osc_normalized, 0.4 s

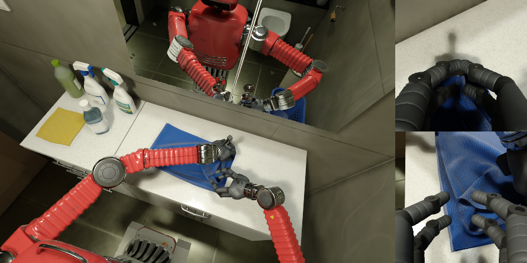R 522 -246 92, 19 76 -62, 97 -24 0, 27, tips 19 -22 147, 18 22 147, -18 22 147, -18 -22 147. L 696 -265 54, 58 -41 -71, -58 -82 0, 0, tips 18 4 147, 18 -5 148, -18 -9 145, -18 9 145. Camera 257 -206 922, 48 11 -87, 32 -95 5

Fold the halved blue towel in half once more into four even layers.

[0.011, 0.066, -0.091, 0.000, 0.000, 0.000, 0.56, 0.000, 0.000, 0.000, 0.000, 0.000, 0.000, 0.000, 0.000, 0.000, 0.000, 0.000, 0.000, 0.000, 0.000, 0.000, 0.000, 0.000, 0.000, 0.99, 0.000, 0.000, 0.000, 0.000, 0.000, 0.000, 0.000, 0.000, 0.000, 0.000, 0.000, 0.000]
